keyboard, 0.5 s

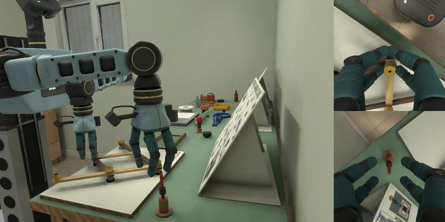R -42 212 485, 0 100 0, -54 0 84, 35, tips 19 -26 131, 19 26 131, -19 26 131, -19 -27 131. L -274 282 749, 0 100 0, -23 0 97, 0, tips 18 4 131, 19 -7 131, -19 -16 131, -19 17 131. Base. Camera 326, -1 20 98, 100 5 0

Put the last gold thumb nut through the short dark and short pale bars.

R> x1 L> a1 w5 e13
